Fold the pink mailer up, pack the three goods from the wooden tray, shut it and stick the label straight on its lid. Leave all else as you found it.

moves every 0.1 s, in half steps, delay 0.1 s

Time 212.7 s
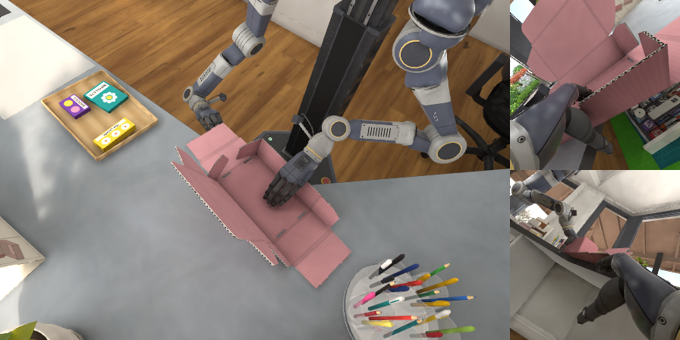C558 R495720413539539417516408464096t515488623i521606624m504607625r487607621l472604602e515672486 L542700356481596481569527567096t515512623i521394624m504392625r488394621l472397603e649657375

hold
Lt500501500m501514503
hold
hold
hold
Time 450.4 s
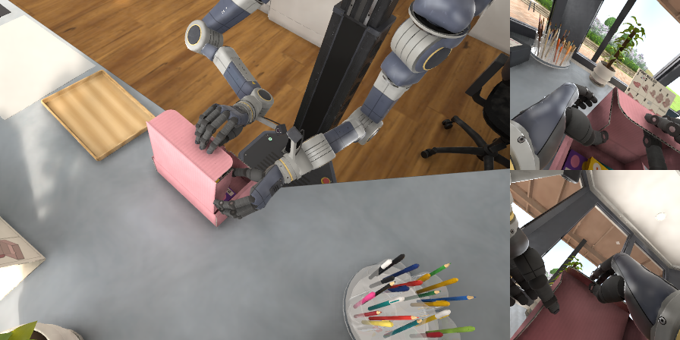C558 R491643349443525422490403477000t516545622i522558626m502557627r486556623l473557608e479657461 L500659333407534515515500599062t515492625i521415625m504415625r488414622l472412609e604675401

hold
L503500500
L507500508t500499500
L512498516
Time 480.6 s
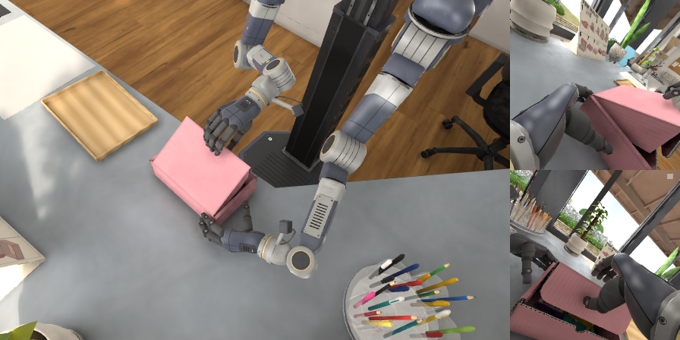C558 R499662363461581457445442440045t515517625i521576626m504577625r487577622l472579609e515674468 L502687330464534587592500539096t515513623i521400626m504394625r488393622l472396602e576658363

Li500508502
Rt502503500 Li501507501
Rt502503499 Li501504500
R499504498498500501500 Li501502500
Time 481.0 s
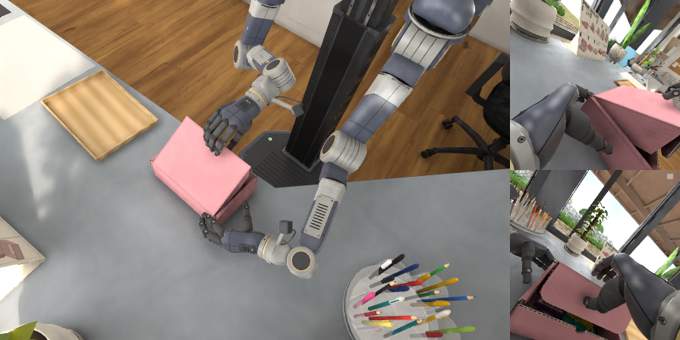C558 R499662363461581457445442440045t515516625i521576626m504577625r487577622l472579609e515674468 L502687330463534587592500539096t515513623i521403627m504394625r488393622l472396602e576658363

R497506497497500503500 Li501499499
R499510498495500504500 Li501497499
R499512498494500505500t503502500 Li501495498
R499512498494500505500 Li501494498
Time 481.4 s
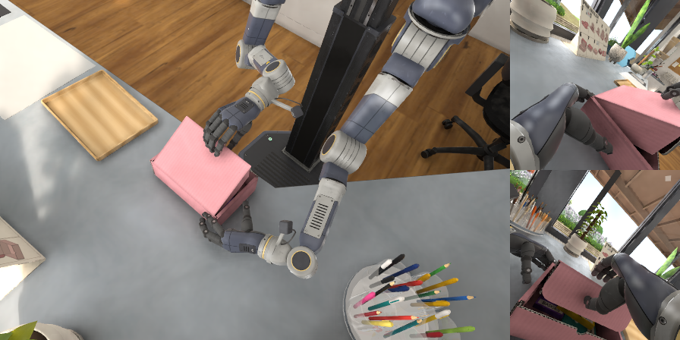C558 R499664363459579455447439441044t515517624i521576626m504577625r487577622l472579609e520675471 L502687330464534587592500539096t515513623i521402626m504394625r488393622l472396602e576658363

R500510500495500504500 Li501493498
R500508500t503501500 Li501494498
Li501494498
hold
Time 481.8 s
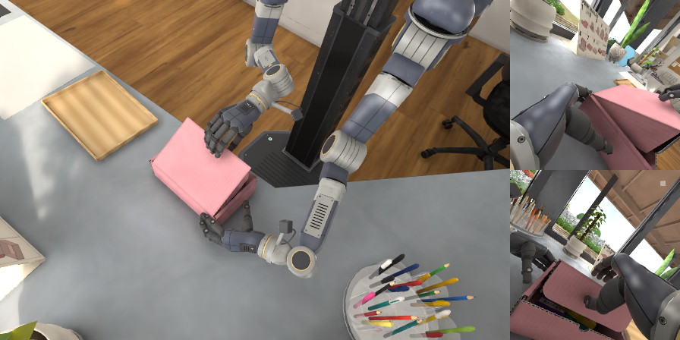C558 R499665363458578454448437442044t516518624i521576626m504577625r487577622l472579609e525675473 L502687331464534587592500538096t515513623i521395624m504394625r488393622l472396602e576658363

Rt502500501
hold
hold
Li500501500
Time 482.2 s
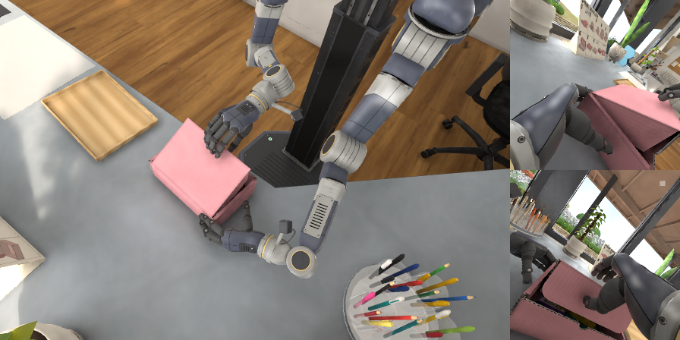C558 R499665363458578453448437442045t516517625i521576626m504577625r487577622l472579609e525675473 L502687331464534587592500538096t515513623i522392623m504394625r488393622l472396602e576658363

R498506501497502503500t501501500
R502514506489502509500 Li500502500
R505522509485500513500e623484543
R509526511485500513500t500501500
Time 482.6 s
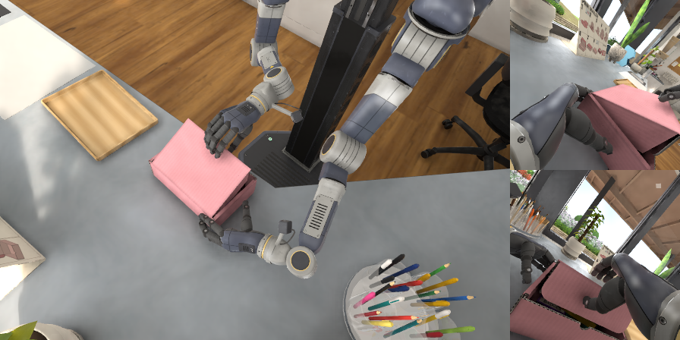C558 R499666363454574450450432446045t516517625i521576626m504577625r487577622l472579609e540673479 L501687330464534587592500538096t515513623i521394624m504394625r488393622l472396602e576658363

R508526509489500509500t500501500
R500518503505498496500e516498500
R490508498518498484500t501501500
R493500498521500482500
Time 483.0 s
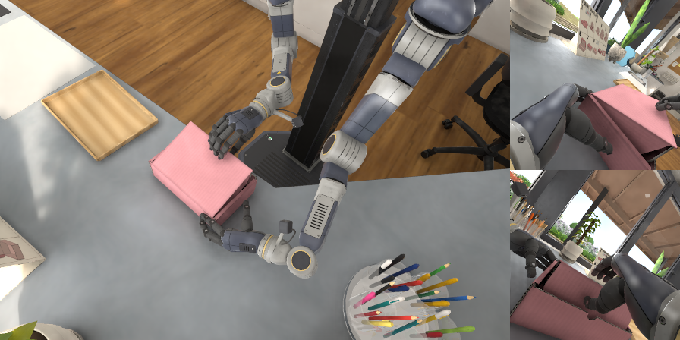C558 R500671365454573449451432446045t515517625i521576626m504577625r487577622l472579609e545672480 L502687330464534587592500538096t515513623i521395624m504394625r488393622l472396602e576658363

R499496498520498480500
R501502504521498482500e333510458
R502508509522500483500e318490450
R502502506521500484500 Li500497499
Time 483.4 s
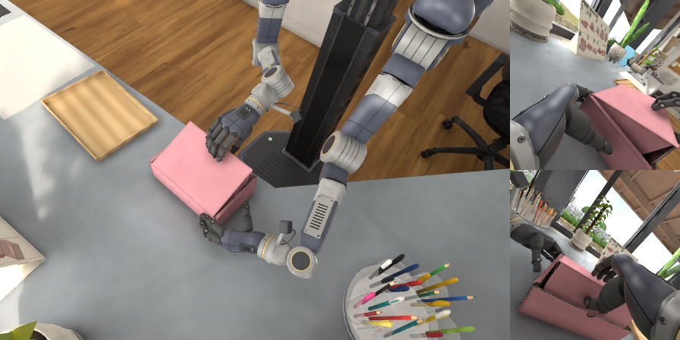C558 R500671365466586461443448436045t516517624i521577626m504577625r487577622l472579609e515674471 L502687330464534587592500538096t515513623i521397625m504394625r488393622l472396602e576658363

R502504506521500482500t499500500 Li500496499
R505508506524500479500t499499500 Li500495498
R504506505518500484500 Li500498499
Rm500497500 Li500501500
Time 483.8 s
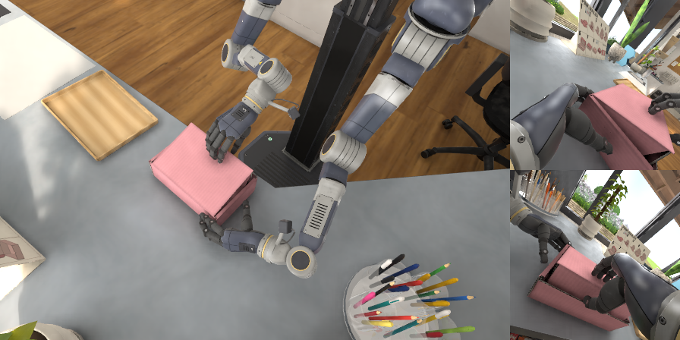C558 R501673366479595476437468430046t515517624i521577626m504579626r487577622l472579609e503671461 L502687331464534587593500538096t515513623i521393624m504394625r488393622l472396602e576658363

Rm500496500 Li500501501
hold
Rm500495499
hold
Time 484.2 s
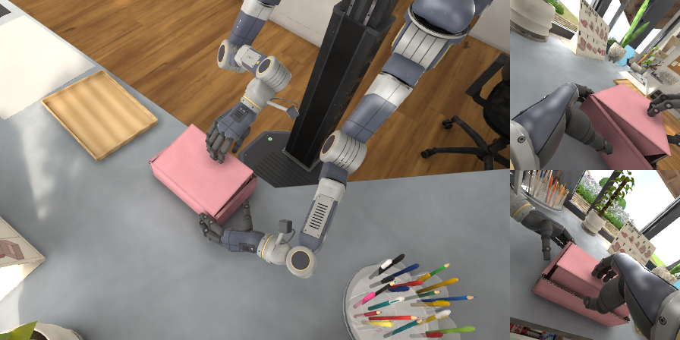C558 R502673366480595477436470429046t515517625i521577626m504578626r487577622l472579609e503670461 L502687331464534587593500538096t515513623i521394624m504394625r488393622l472396602e576658363

Rm500495499
Rm500495499
hold
Rm500495499
Rm500495499
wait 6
Rm500497500
hold
hold
hold
hold
hold
R503504503
R503508503
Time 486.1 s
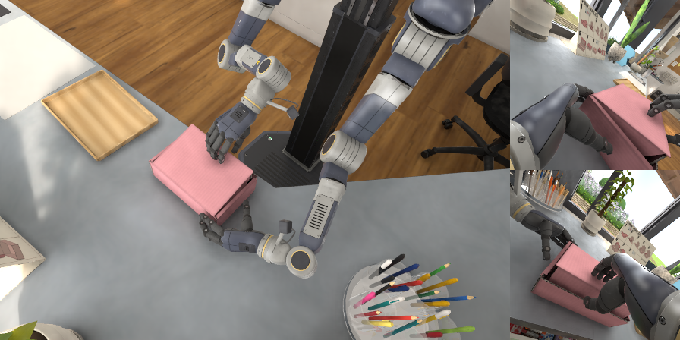C558 R502673366480595477436470429045t515517625i521577626m504576625r487577622l472579609e503671461 L502687331464534587593500538096t515513623i521394624m504394625r488393622l472396602e576658363

R503510503
R503512503
R503512503m500498500
R503512503
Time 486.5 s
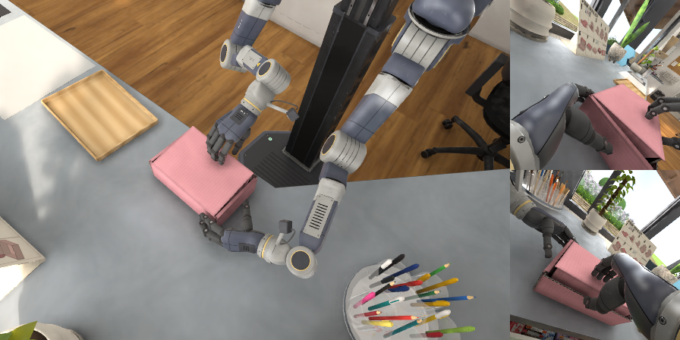C558 R502676367480595477436470429044t515517625i521577626m504576625r487577622l472579609e505671463 L502687331464534587593500538096t515513623i521394624m504394625r488393622l472396602e576658363

R501512504
R502510506e501502507
R502510506m500499499
R500510503
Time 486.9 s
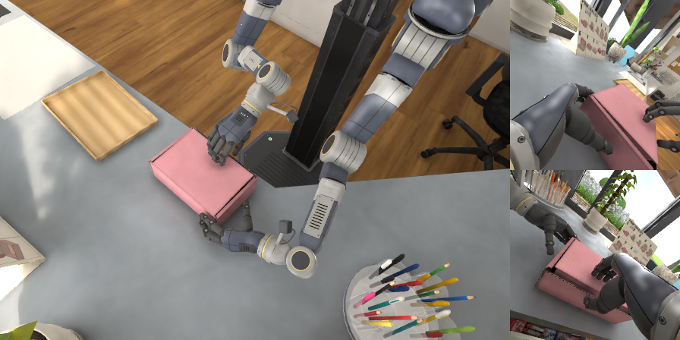C558 R502678367480595477436470429044t515517625i521577626m504576625r487577622l472579609e507672465 L502687331464534587593500538096t515513623i521394624m504394625r488393622l472396602e576658363

R500510503
R501510504
R501512504
R501512502m500500501
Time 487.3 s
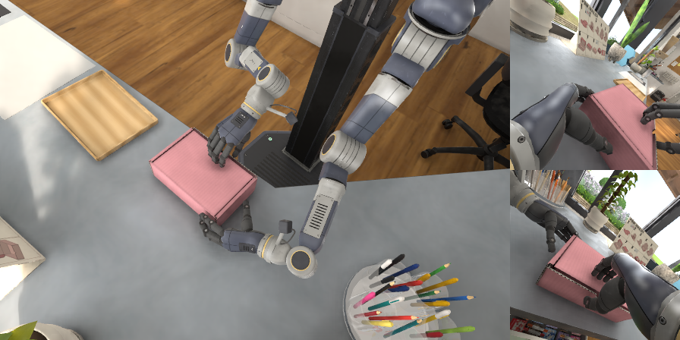C558 R502680368480595477436470429045t515517625i521577626m504576625r487577622l472579609e509673467 L502687331464534587593500538096t515513623i521394624m504394625r488393622l472396602e576658363

R501508502
R501508502502500499500
hold
R500500500502500499500
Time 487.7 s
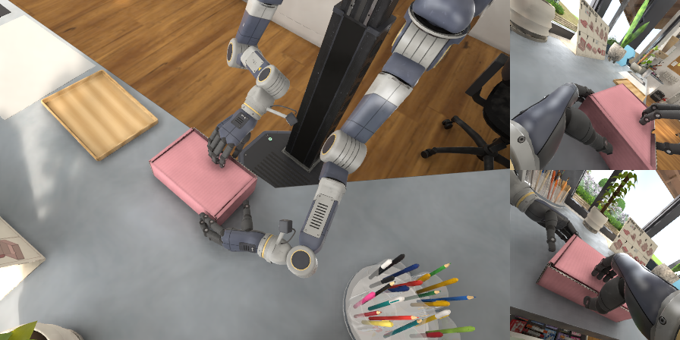C558 R502680368479595477436469429045t515517625i521577626m504576625r487577622l472579609e510673467 L502687331464534587593500538096t515513623i521394624m504394625r488393622l472396602e576658363

Rm500500501
hold
Rm500501501
Rm500502501
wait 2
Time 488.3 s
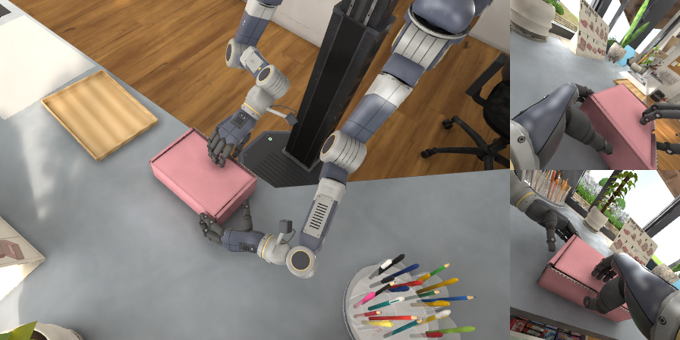C558 R502680367480595477436469429045t515517625i521577626m504577625r487577622l472579609e509673467 L502687331464534587593500538096t515513623i521394624m504394625r488393622l472396602e576658363

hold
Rm500502501
hold
hold
Rm500503501
hold
hold
hold
hold
hold
hold
Rm501503501
hold
hold
hold
hold
Rm500502501
hold
hold
Rm499502501
hold
hold
hold
Rm500501501
hold
hold
hold
hold
hold
hold
Rm500501501
hold
hold
hold
hold
hold
Rm500501500
hold
hold
hold
hold
Rm500500501
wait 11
Rm499500500
Rm500500499
hold
hold
R500500503m500500501
hold
hold
hold
hold
hold
hold
Rm500499501
hold
hold
Rm500499500
hold
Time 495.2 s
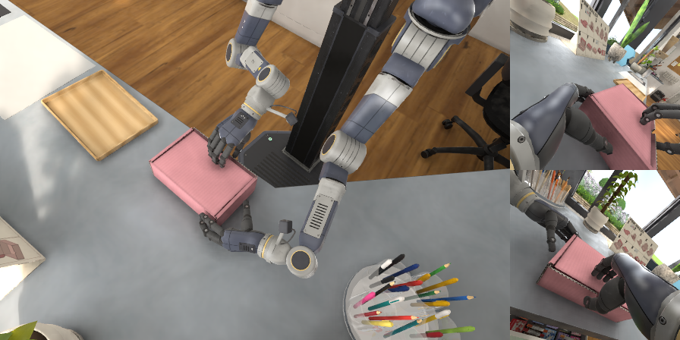C558 R502680367480595477436469429045t515517625i521577626m504577625r487577622l472579609e509673467 L502687331464534587593500538096t515513623i521394624m504394625r488393622l472396602e576658363

hold
hold
hold
hold
hold
hold
hold
hold
hold
hold
Rm499500500
hold
hold
hold
Rm500499500
hold
hold
hold
hold
hold
hold
Rm501499500
hold
hold
hold
hold
hold
Rm499499500
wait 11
Rm500499501
hold
hold
hold
hold
hold
hold
Rm501499500
hold
hold
hold
